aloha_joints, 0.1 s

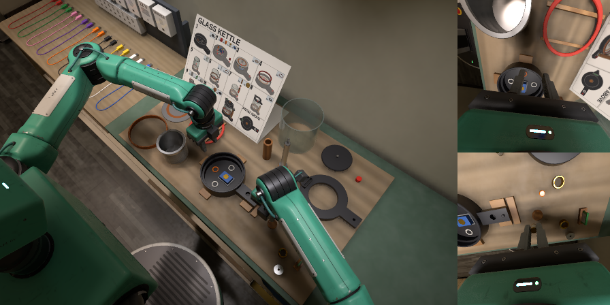R joints 76 54 -75 124 -95 97 -109, 471 -226 98, 0 0 -100, -3 -100 0, 13. L joints 92 29 -91 107 -89 89 -15, 532 72 110, -1 0 -100, 100 -4 -1, 38. Torso joints 557. Base. Camera 217 -350 916, 35 37 -86, 65 -75 -6
[1.598, 0.515, -1.595, 1.863, -1.550, 1.552, -0.263, 0.34, 1.332, 0.938, -1.315, 2.166, -1.657, 1.698, -1.903, 0.11, 0.557, 0.000, 0.000, 0.000]

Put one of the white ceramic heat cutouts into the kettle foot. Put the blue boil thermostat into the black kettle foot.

[1.610, 0.614, -1.598, 1.862, -1.539, 1.558, -0.362, 0.37, 1.342, 0.831, -1.320, 2.158, -1.658, 1.719, -1.808, 0.00, 0.553, 0.000, 0.000, 0.000]
